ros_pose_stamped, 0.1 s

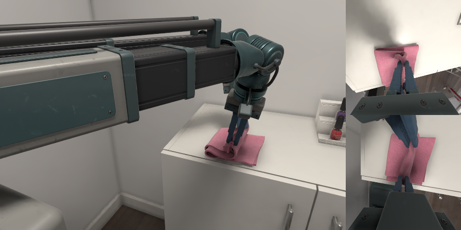R 574 -408 860, 19 19 -96, 2 -98 -19, 7. L 672 -416 861, -18 -22 -96, 2 -98 22, 7. Camera 28 -496 1175, 82 39 -41, 42 -91 -3
right_pose: {position: {x: 0.5742, y: -0.4078, z: 0.8605}, orientation: {x: -0.990, y: -0.001, z: -0.097, w: 0.098}}
right_gripper: {position: 0.0070}
left_pose: {position: {x: 0.6723, y: -0.4161, z: 0.8611}, orientation: {x: 0.990, y: 0.000, z: -0.090, w: 0.111}}
left_gripper: {position: 0.0075}

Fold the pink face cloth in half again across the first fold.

right_pose: {position: {x: 0.5740, y: -0.4083, z: 0.8545}, orientation: {x: -0.991, y: -0.001, z: -0.096, w: 0.098}}
right_gripper: {position: 0.0045}
left_pose: {position: {x: 0.6723, y: -0.4164, z: 0.8552}, orientation: {x: 0.990, y: 0.000, z: -0.090, w: 0.111}}
left_gripper: {position: 0.0044}
